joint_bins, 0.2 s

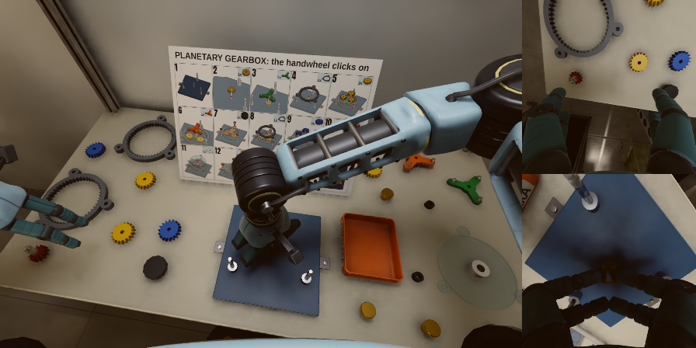R joints 93 18 -107 120 -94 78 157, 299 -16 39, -3 -7 -100, -57 82 -4, 15, tips 19 -16 109, 19 16 109, -19 7 105, -19 -7 105. L joints 122 109 -114 139 -92 102 -58, 291 372 134, 0 0 -100, 0 -100 0, 112, tips 19 66 131, 19 -66 131, -19 -66 131, -19 66 131. Torso joints 702. Base. Head -1 56. Camera 124 0 540, 56 -1 -83, -2 -100 0

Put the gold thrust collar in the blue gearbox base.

126 127 126 127 126 127 128 1 128 128 128 128 128 128 128 128 128 128 128 128 128 128 128 128 128 128 128 255 128 128 128 128 128 128 128 128 128 128 128 128 128 128 128 128 128 128
